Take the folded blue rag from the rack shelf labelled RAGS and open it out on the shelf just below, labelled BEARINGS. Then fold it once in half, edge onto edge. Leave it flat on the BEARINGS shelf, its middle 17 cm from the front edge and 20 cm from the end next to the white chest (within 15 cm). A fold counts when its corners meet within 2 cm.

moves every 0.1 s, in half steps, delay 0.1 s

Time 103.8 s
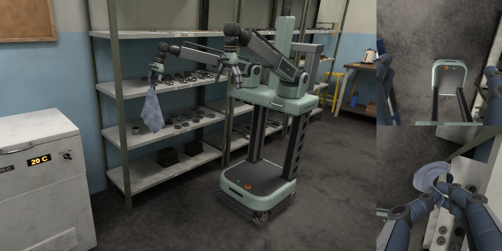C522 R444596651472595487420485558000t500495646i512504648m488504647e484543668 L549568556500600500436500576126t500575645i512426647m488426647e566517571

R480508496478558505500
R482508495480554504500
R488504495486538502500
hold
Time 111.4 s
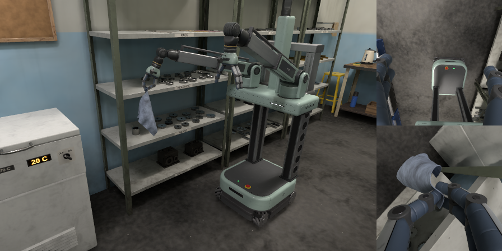C522 R434601650460590484409460504000t500495646i512503648m488504647e481550669 L549568556500600500436500576126t500575645i512426647m488426647e566517571

hold
hold
hold
hold
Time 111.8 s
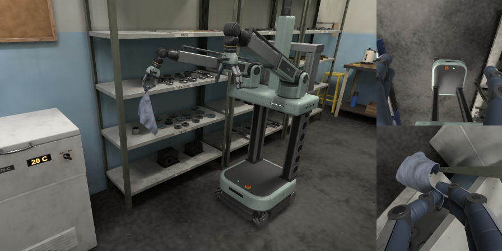C522 R434601650460590484409460504000t500495646i512503648m488504647e481550669 L549568556500600500436500576126t500575645i512426647m488426647e566517571

hold
hold
hold
hold
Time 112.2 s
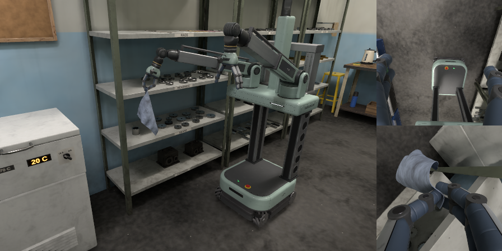C522 R434601650460590484409460504000t500495646i512503648m488504647e481550669 L549568556500600500436500576126t500575645i512426647m488426647e566517571

hold
hold
hold
hold
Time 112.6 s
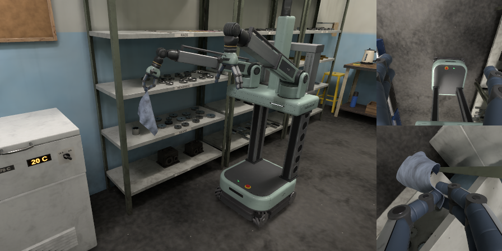C522 R434601650460590484409460504000t500495646i512503648m488504647e481550669 L549568556500600500436500576126t500575645i512426647m488426647e566517571

hold
hold
hold
hold
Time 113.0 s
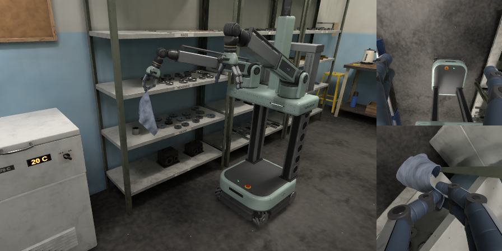C522 R434601650460590484409460504000t500495646i512503648m488504647e481550669 L549568556500600500436500576126t500575645i512426647m488426647e566517571

hold
hold
hold
hold
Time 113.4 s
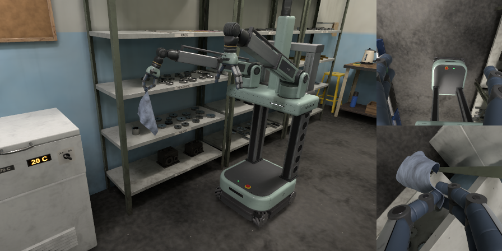C522 R434601650460590484409460504000t500495646i512503648m488504647e481550669 L549568556500600500436500576126t500575645i512426647m488426647e566517571

hold
hold
hold
hold
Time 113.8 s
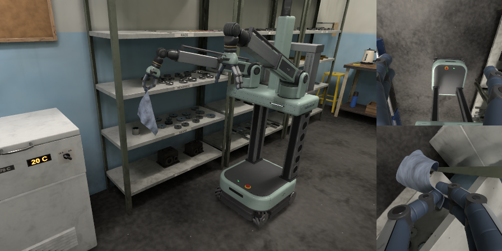C522 R434601650460590484409460504000t500495646i512503648m488504647e481550669 L549568556500600500436500576126t500575645i512426647m488426647e566517571

hold
hold
hold
hold
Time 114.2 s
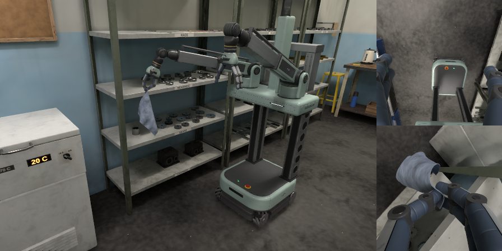C522 R434601650460590484409460504000t500495646i512503648m488504647e481550669 L549568556500600500436500576126t500575645i512426647m488426647e566517571

hold
hold
hold
hold
hold
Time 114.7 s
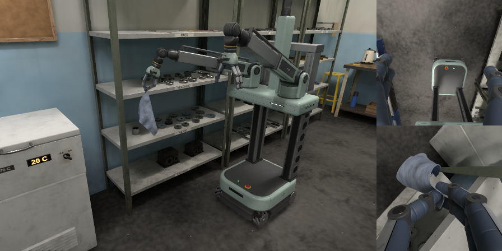C522 R434601650460590484409460504000t500495646i512503648m488504647e481550669 L549568556500600500436500576126t500575645i512426647m488426647e566517571

hold
hold
hold
hold
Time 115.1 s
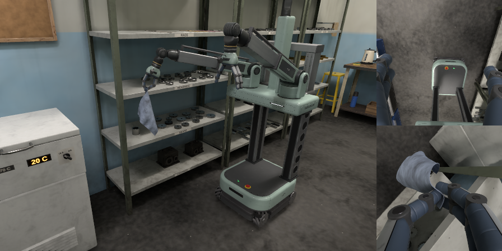C522 R434601650460590484409460504000t500495646i512503648m488504647e481550669 L549568556500600500436500576126t500575645i512426647m488426647e566517571

hold
hold
hold
hold
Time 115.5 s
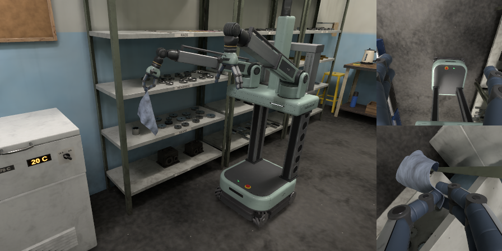C522 R434601650460590484409460504000t500495646i512503648m488504647e481550669 L549568556500600500436500576126t500575645i512426647m488426647e566517571

hold
hold
hold
hold
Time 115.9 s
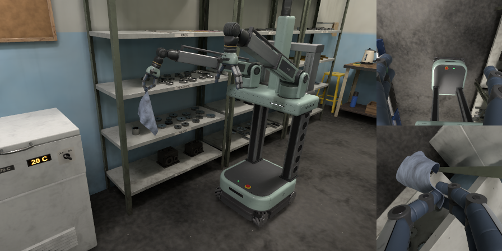C522 R434601650460590484409460504000t500495646i512503648m488504647e481550669 L549568556500600500436500576126t500575645i512426647m488426647e566517571

R503500503497506499500
R504502507495514497500
R506502511494520494500
R506502511494522494500
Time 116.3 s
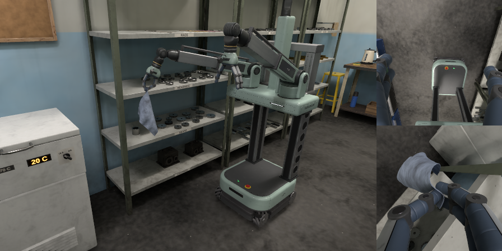C522 R434601651460590484408461509000t500495646i512503648m488504647e481551669 L549568556500600500436500576126t500575645i512426647m488426647e566517571

R506502511494522494500
R506502511492524494500
R506502511491524492500
R506502511491522492500
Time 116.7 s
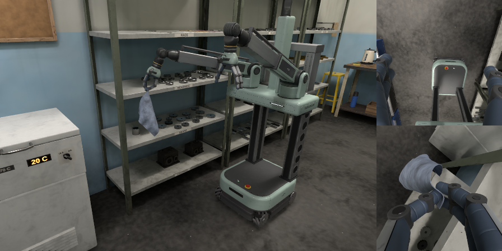C522 R435602653461591486409465523000t500495646i512503648m488504647e482551670 L549568556500600500436500576126t500575645i512426647m488426647e566517571

R506502511494522494500
R506502511494522494500
R506502511494522494500
R506502511494522494500
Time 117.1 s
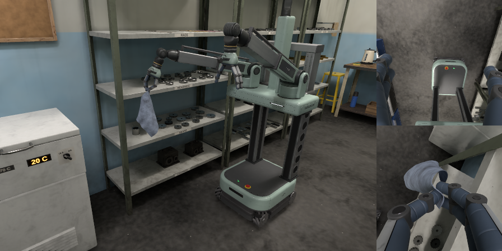C522 R436602654463592487412470535000t500495646i512504648m488504647e481551671 L549568556500600500436500576126t500575645i512426647m488426647e566517571

hold
R503498503497508497500
hold
hold
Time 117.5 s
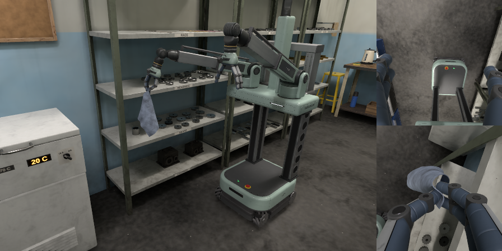C522 R436603656465593487415474545000t500495646i512504648m488504647e481551672 L549568556500600500436500576126t500575645i512426647m488426647e566517571

hold
hold
hold
hold
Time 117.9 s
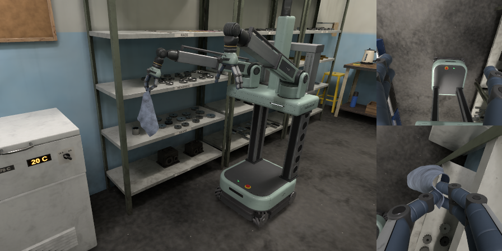C522 R436603656465593487415474545000t500495646i512504648m488504647e481551672 L549568556500600500436500576126t500575645i512426647m488426647e566517571

hold
hold
R487504517502496506500
R471508533504492511500
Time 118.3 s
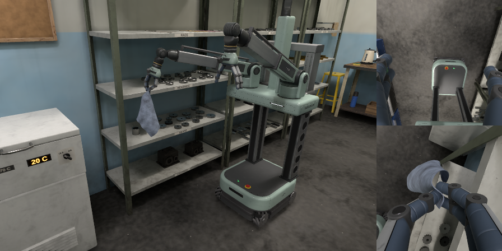C522 R436603656465593487415474545000t500495646i512504648m488504647e481551672 L549568556500600500436500576126t500575645i512426647m488426647e566517571

R458512545506488513500
R456512546506488513500
R457510548507488515500
R459508549504490513500
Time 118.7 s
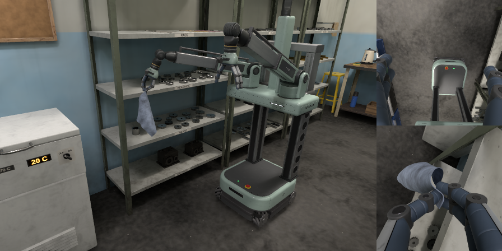C522 R429605663459590488414466538000t500495646i512504648m488504647e478554677 L549568556500600500436500576126t500575645i512426647m488426647e566517571

R462506552499500511500
R465504555494514508500
R470502556489526506500
R473500559487530504500
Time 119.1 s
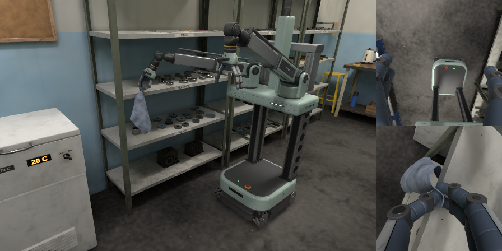C522 R422607672453588488417461540000t500495646i512504648m488504647e475557685 L549568556500600500436500576126t500575645i512426647m488426647e566517571

R473498559487530504500
R474498561487530504500
R475498559487532504500
R477498560486532502500
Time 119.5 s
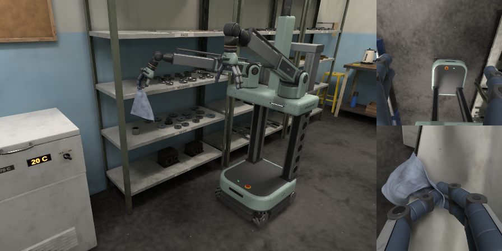C522 R417607683449585490427464558000t500495646i512504648m488503647e473558693 L549568556500600500436500576126t500575645i512426647m488426647e566517571

R482498556484534503500
R486498555482536502500
R488498552482538502500
R489496552481538500500
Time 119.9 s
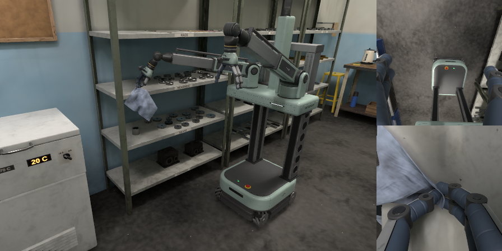C522 R414607693446584492442470575000t500495646i512504648m488503647e472559701 L549568556500600500436500577126t500575645i512426647m488426647e566517571

R489496552481538500500
R491496549481536500500
R495498535487524500500
R497498518494512500500
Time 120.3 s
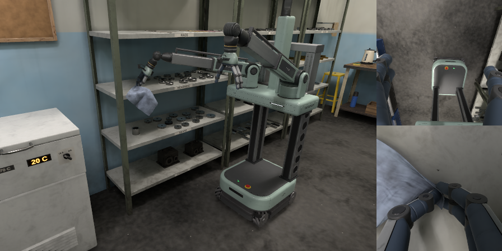C522 R412607702445583495461480590000t500495646i512504648m488503647e471559707 L549568556500600500436500576126t500575645i512426647m488426647e566517571

hold
hold
hold
R502498499
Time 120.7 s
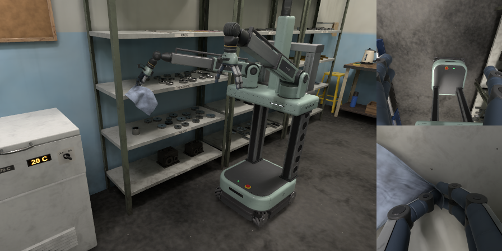C522 R412607703445583495463481591000t500495646i512504648m488503647e470559709 L549568556500600500436500576126t500575645i512426647m488426647e566517571

hold
hold
hold
R501496497
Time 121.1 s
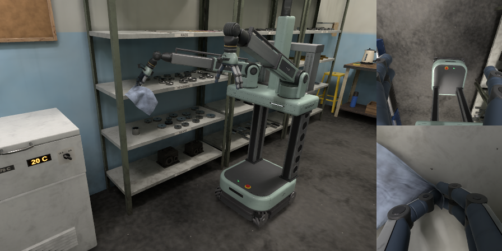C522 R412607703445583495463481591000t500495646i512504648m488503647e470559709 L549568556500600500436500577126t500575645i512426647m488426647e566517571

hold
hold
R502498499
hold
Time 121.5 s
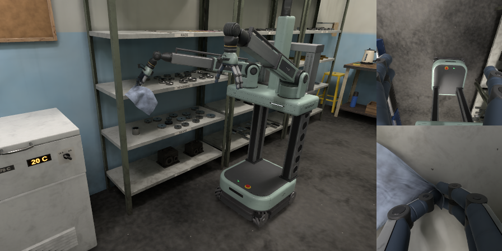C522 R412606703445583495463481591000t500495646i512504648m488503647e470559709 L549568556500600500436500576126t500575645i512426647m488426647e566517571

hold
hold
hold
hold
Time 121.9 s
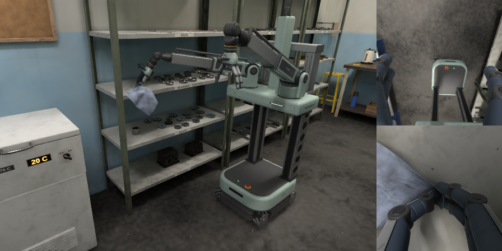C522 R412607703445583495463481591000t500495646i512504648m488503647e470559709 L549568556500600500436500576126t500575645i512426647m488426647e566517571

hold
hold
hold
hold
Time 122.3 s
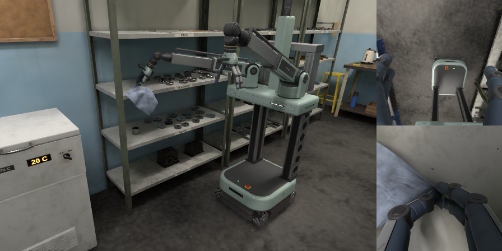C522 R412607703445583495463481591000t500495646i512504648m488503647e470559709 L549568556500600500436500576126t500575645i512426647m488426647e566517571

hold
hold
hold
hold
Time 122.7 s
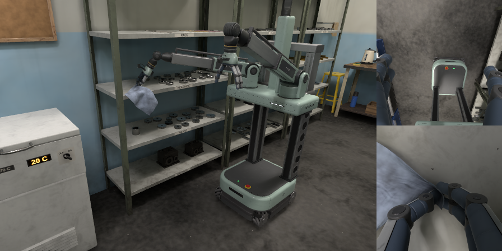C522 R412607703445583495463481591000t500495646i512504648m488503647e470559709 L549568556500600500436500576126t500575645i512426647m488426647e566517571

hold
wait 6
R514486485497502499500 L484502509493506511500t500495500i500506500m500506500
R526474469497502497500 L466508517485512524500t500488500i500512500m500512500
R534464455494502496500 L451512524479518532500t500488500i500512500m500512500
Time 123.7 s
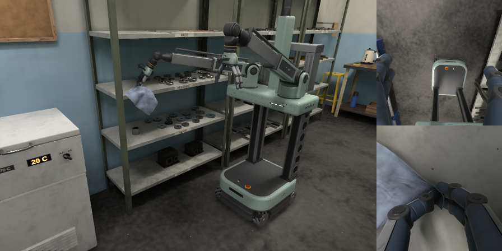C522 R412606703445583495463481591000t500495646i512504648m488503647e471559708 L548568556499600499436500577126t500574646i512427647m488427647e567517571

R536462455494504494500 L449514525478518535500t500490500i500511500m500511500
R538462454494504494500 L448514527477518533500t500493500i500511500m500511500
R537460452496504493500 L449516529478518535500t500494500i500511500m500511500
R540456453495502491500 L451516537478520535500t500495500i500511500m500511500
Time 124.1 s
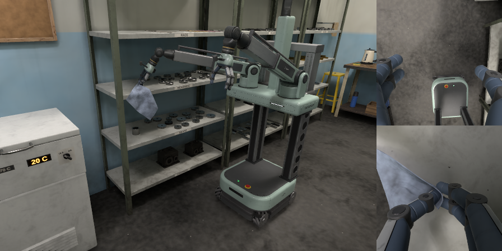C522 R418600695447585493464486592000t500495646i512504648m488503647e475553702 L539570560479597488445499583102t500561646i512442647m488442647e570521582

R543452452495502491500 L452520545480520536500t500494500i500511500m500511500
R545446452495502491500 L457522554484522535500t500493500i500511500m500511500
R547444451495502491500 L458524560488524533500t500492500i500511500m500511500
R547440451495502491500 L463526567490526533500t500491500i500512500m500512500
